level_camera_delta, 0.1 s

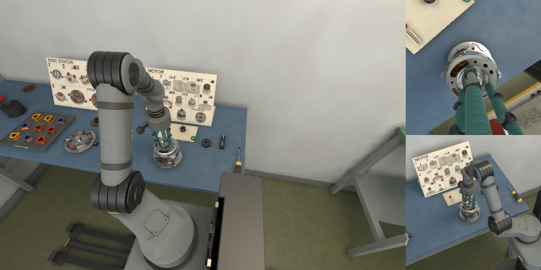R -182 688 538, 0 100 0, 100 0 -9, 48. Base. Camera 816, 0 76 65, 100 0 0

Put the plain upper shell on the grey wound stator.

R500501501500500500490
